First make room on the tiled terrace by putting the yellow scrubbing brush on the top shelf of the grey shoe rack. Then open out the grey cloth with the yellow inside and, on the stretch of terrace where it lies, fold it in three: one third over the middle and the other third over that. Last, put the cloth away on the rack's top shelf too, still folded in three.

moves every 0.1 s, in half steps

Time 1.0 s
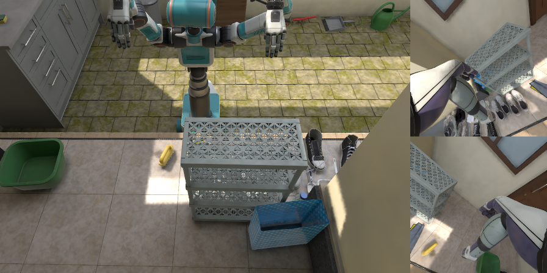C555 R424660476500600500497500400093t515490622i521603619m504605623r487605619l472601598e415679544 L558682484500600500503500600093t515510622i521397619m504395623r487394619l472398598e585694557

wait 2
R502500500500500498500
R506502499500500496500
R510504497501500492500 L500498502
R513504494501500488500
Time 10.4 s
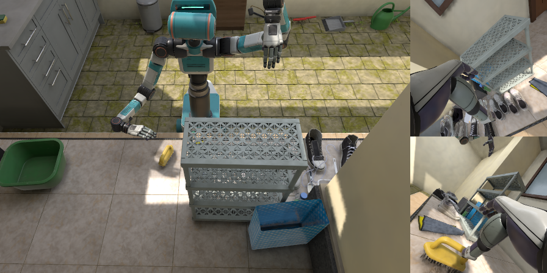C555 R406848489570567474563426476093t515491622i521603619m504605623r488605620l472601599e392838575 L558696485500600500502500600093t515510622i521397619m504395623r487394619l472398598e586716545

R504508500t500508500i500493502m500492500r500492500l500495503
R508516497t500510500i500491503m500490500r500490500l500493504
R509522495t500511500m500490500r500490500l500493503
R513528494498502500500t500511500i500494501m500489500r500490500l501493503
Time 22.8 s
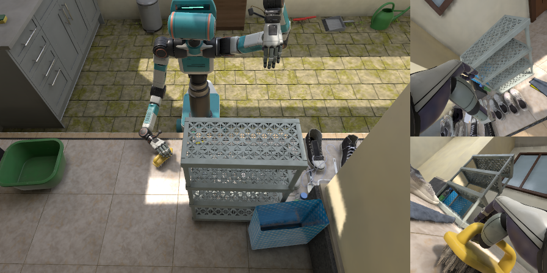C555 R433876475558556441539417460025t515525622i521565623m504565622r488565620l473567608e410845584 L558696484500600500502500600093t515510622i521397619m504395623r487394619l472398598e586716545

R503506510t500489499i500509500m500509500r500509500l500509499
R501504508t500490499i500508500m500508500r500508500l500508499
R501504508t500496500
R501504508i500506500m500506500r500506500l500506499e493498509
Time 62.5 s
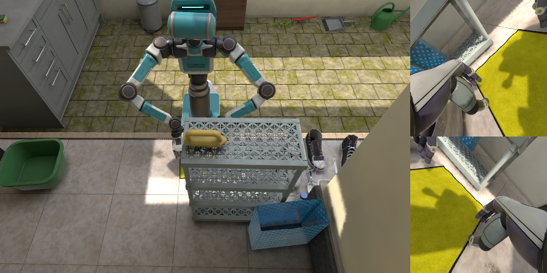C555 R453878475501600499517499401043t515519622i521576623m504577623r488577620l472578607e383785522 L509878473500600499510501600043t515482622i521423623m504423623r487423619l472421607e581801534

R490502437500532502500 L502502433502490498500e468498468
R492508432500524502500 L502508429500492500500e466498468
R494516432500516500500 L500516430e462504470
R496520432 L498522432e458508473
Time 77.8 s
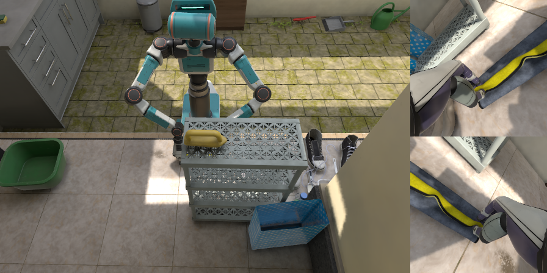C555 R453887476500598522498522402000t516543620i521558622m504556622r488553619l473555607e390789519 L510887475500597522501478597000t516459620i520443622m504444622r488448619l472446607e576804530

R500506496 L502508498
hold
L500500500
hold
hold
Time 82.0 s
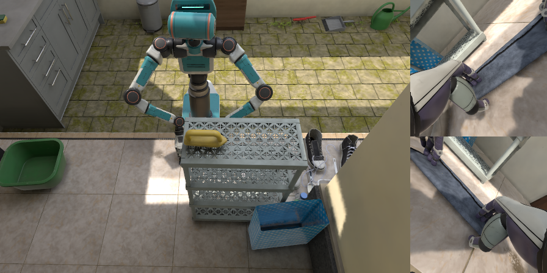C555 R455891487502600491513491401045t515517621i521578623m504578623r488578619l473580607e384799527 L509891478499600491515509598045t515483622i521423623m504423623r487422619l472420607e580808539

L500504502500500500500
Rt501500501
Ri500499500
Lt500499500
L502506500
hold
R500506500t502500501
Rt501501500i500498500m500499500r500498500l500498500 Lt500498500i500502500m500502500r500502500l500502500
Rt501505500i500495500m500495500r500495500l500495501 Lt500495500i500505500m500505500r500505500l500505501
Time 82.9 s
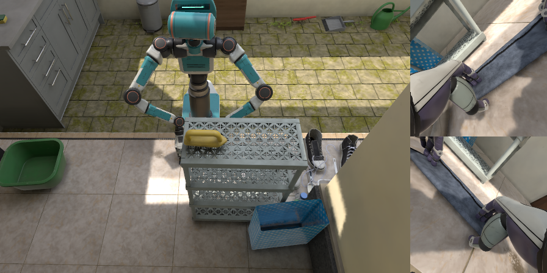C555 R456891487502600492513492401044t514517622i521577623m504577623r488577619l473579607e384799527 L509891478499600492515509598044t515483622i521423623m504424623r487423619l472421607e580808539

Rr500495500l500496501 Li500505500l500504501
R498504500i500496500m500496500l500497501 Ll501503501
R498504500t501505500 Lt500499500m500501500r500502500l501502500
Rt501503499i500499500r500497500l500497500 Lt501495499i500504500m500501500r500504500l500505500
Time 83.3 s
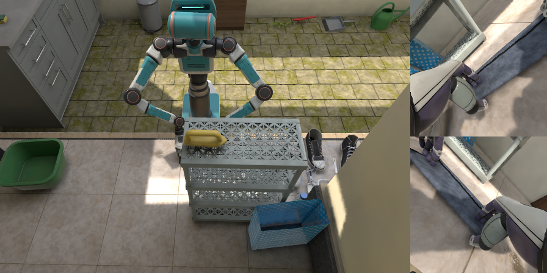C555 R456891487502600492513491401037t514520622i521573623m504573623r488573619l473575608e384799527 L509891478499600492515509598039t515481622i521427623m504427623r487428619l473426608e580808539

Rt501508499i500496500m500498500r500495500l500495500 L502508502t501488497i500507499m500503499r500506500l500506500
Rt502515496i500492499m500495499r500495500l500495500 Lt502481495i500511498m500506498l500505500
R500504500t502517496i499490499m500494499 Lt501489498i500508499m500504500r500504500l500503500
R498506502t499496501i500502500m500501500r500504500l500502500 Lt500497500i500504499r500503500l500503500
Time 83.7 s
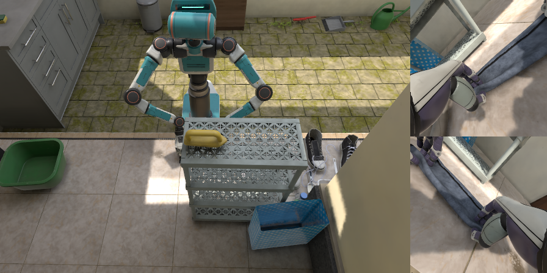C555 R456892487502600491513491401017t516535619i521567622m504568622r488568619l473570608e384799527 L509892478498600491515509598017t516466619i521435622m504432622r487434620l472432608e580808539

R498506502m500504501 L502508502t499504502i500501500m500501501r500503500l500503500
Rt499489503i500507501 Lt499504502r500503500l500503500
R498506500m500504501l500502500 Lt499504501r500503500
Rt500495501i500504500m500504501l500502500 Ll500502500
Rt500499501i500498500m500501501r500498500l500497500 L502510504t500501500i500501500m500501500r500502500
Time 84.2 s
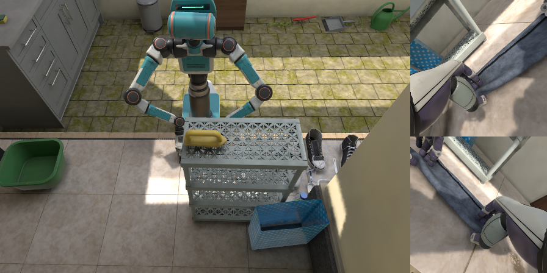C555 R456892487502600491513491401031t515527621i521572623m504572622r488572619l473574608e384799527 L509892478498600490515510598022t515471621i521435622m504433622r487437620l472435608e580809539

Rt500502501i500494500m500497501r500495500l500495500 Lt500494499i500504500m500502500
Rm500496501r500495500 Lt501487497i500507499m500504500
R498506502502500502500m500495500 Lt501486496i500508498m500504499l500501500
Rt501506498i500493499m500498499r500495500l500496500 Li500508498m500505499r500502500l500502500
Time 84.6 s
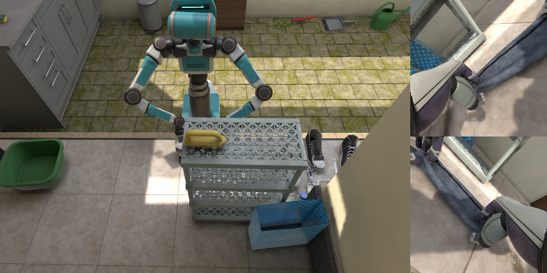C555 R456891487501600491513491401026t515527622i521568623m504569623r488568620l473569608e384799527 L509892477498600490515510598009t516461618i521439622m504436622r487438620l472436608e580809539

Rt501513496i500489498m500496498r500494500l500494500 Lt500499500i500505499m500503500r500503500l500503500
Rt501516495i500488498m500495499r500494500
Rt501513496i499490498 L503508506t500495499i499507499m500503500r500502500
Rt501508497i499492498m500497500l500498500 Lt500493498m500504500l500501500
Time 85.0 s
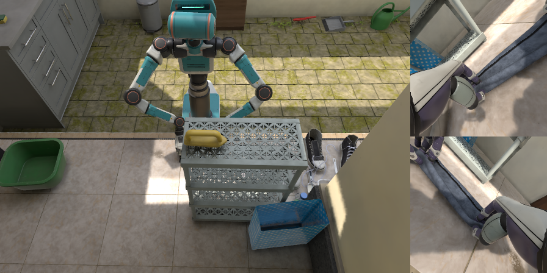C555 R456892487501600491514491401006t516541618i521560622m504564622r488561620l473563608e384799527 L509892478498600490515510598006t516461619i521440622m504438621r487441620l472439608e580809539

R498506502t501507498i499491498m500497500r500497500l500497500 Lt500492497i500508498r500502500l500502500
R496508502m500497500r500497500l500497500 L502510504t501491497i500509497m500505499r500504500l500504500
Rt501508497i500491497m500497499r500497500l500497500 Li500510497m500505499
Ri500490497m500496499r500497500l500497500
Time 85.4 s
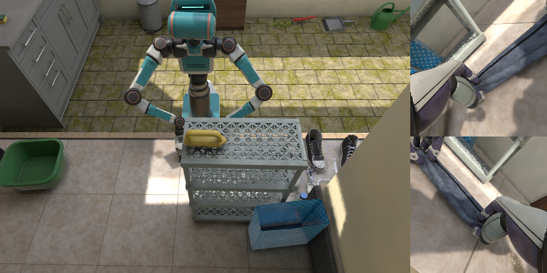C555 R456892487501600491514491401004t516542618i521560622m504562622r488558620l473560608e385799527 L509892478498600490515510598003t517459619i521441622m504441622r487444620l472443608e580809539

Rt501508497
hold
Lt500491496
R498504502e497506506 L503508506
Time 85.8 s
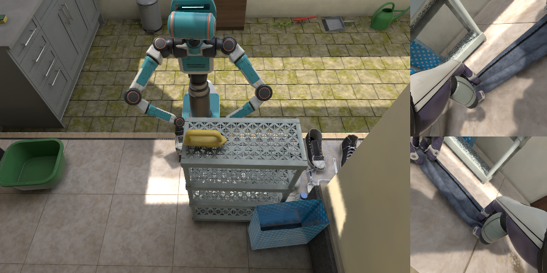C555 R456892487501600491514491401003t516543618i521560622m504561621r488557620l473558608e384799527 L509892478499600490515510598003t517459619i521441622m504441622r487445620l472443607e580809539

R498496502e487520530 L502498504502500500500e501512522
R498482502500500500500e482522550 L502484504e499512540
R498464500e485510558 L502468502e495498543
R498452498e489500558 L502452498e493486539
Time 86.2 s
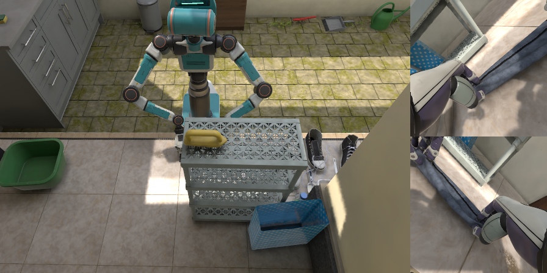C555 R456886486501600491514491401003t516542618i521560622m504560621r488556620l473558608e381802536 L509886478499600491516509598003t517459619i522441622m504442622r487445620l472443607e579810545

R498446498e490494556 L500444500498500500500e495482539
R500450500e497488545 L500450502e492478531
R500458502e502482534 L500458502e491476525
R500462502e504480530 L500462500e490476521
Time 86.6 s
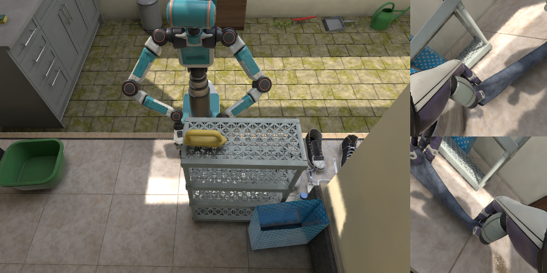C555 R456875486501600491514491401002t516542618i521560622m504560621r488556620l473558608e381799545 L509876478498600490516510598003t517459619i522441622m504442622r487445620l472443607e578805552

R500460500498500500500e504480530 L500460500e490476519
R500460500e505480528 L500462500e490474519
R500462502e507478525 L500462500e490474519
R500462502e507478525 L500460502e488474520
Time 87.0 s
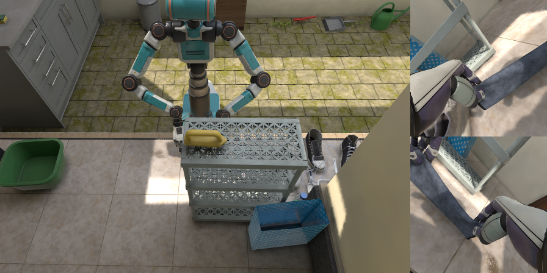C555 R455867486501600491514491401002t516542618i521560622m504560621r488556620l473558608e382795551 L509867478498600490516510598003t517459619i522441622m504442622r487445620l472443607e576799556

R500462502e509478527 L500460502e488472518
R500460502e509478527 L500460502m500503499e488472518
R500460500e509478527 L500462500e486474520
R500460502e512482531 L500462502e484476520
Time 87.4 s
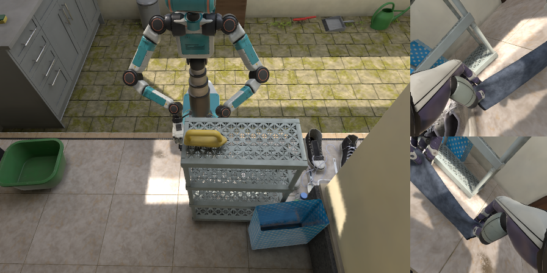C555 R455858486501600491514491401002t516542618i521560622m504560621r488556620l473558608e384790557 L509858478498600490516510598002t517459619i522441622m504442622r487445620l472443607e573793560

R500462502e514486535 L500462502e482478522
R500470502502500500500e518488534 L500468502502500500500l500501500e479480523
R500480502e522494534 L500480502e477488523
R500492502e517508528 Le482502520
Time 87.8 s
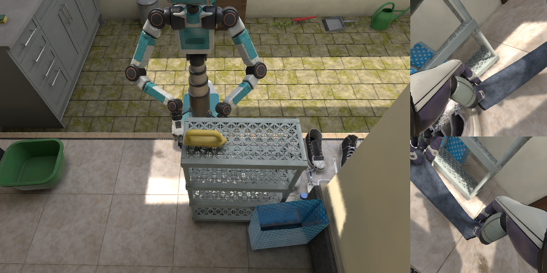C555 R456852487501600492514492401002t516542618i521560622m504560621r488556620l473558608e388787564 L509853478498600492516509598002t517459619i522441622m504442622r487445620l472444607e569789565

Re508510517 L500500502
hold
hold
hold
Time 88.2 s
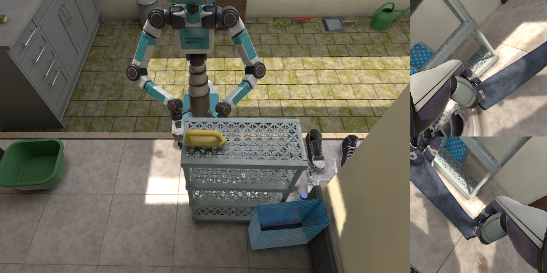C555 R456853487501600492514492401002t516542618i521560622m504560621r488556620l473558608e389788567 L509853478498600491516509598002t517459619i522441622m504442622r487445620l472444607e568790567

hold
hold
hold
hold
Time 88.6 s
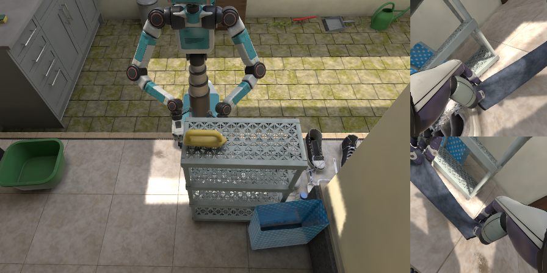C555 R456853487501600492514491401002t516542618i521560622m504560621r488556620l473558608e389788567 L509853478498600491516509598002t517459619i522441622m504442622r487445620l472444607e568790567

hold
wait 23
R504484496496500500500 L504484496496500500500
R509466489492500499500 L509464491492500501500
R518440482488498497500 L518438486488498501500
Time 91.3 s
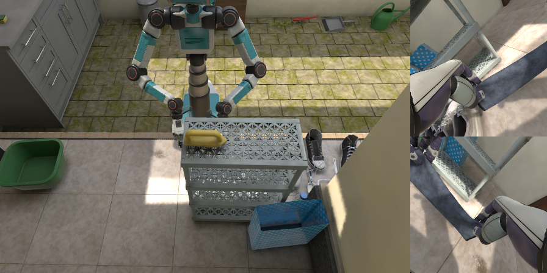C555 R456849486501599489514489402002t516542618i521560622m504560621r488556620l473558608e389788566 L510849477498599488515512598002t517459619i522441622m504442622r487445620l472444607e569789567

R523418475484496498500 L526418481484498502500
R527404473479496496500e498488480 L527404475480498502500
R529400470479496496500e499488478 L529400474478498503500
R531400470479496496500e507490475 L533400476480498502500
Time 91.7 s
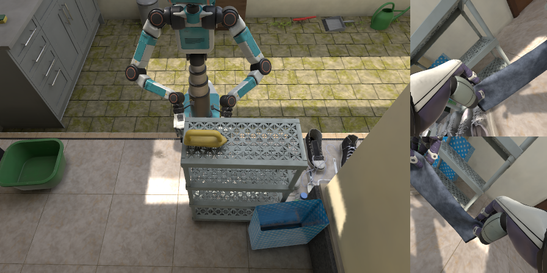C555 R462830479504597475516475405002t516543618i521560622m504560621r488556620l473558608e388786563 L516830471497597474513526596002t517459619i522441622m504442622r487445620l472444607e577784568

R537402471479496496500e513492472 L538400477480498502500
R544404477481496496500e519492470 L544402481480498502500
R550404480481496496500e526494467 L548406484482498502500
R554406483481496496500e534494466 L555406485482498502500
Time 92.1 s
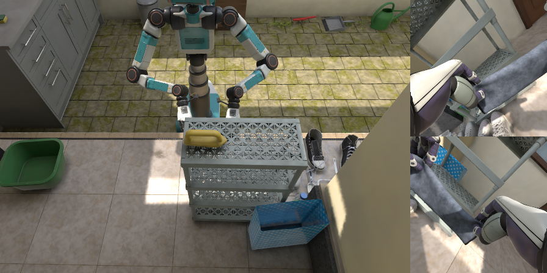C555 R472808473508592461518461410002t516543618i521560622m504560621r488556620l473558608e392784556 L525808467496592461511539591002t517459618i522441622m504442622r487445620l472444607e586777569

R554410483483496496500e538492463 L557406487482498502500
R556408483483496496500e542488461 L557408489484498502500
R557408485483496496500e543486459 L557410489484498502500
R557408485483496496500e545484458 L559408489482498502500
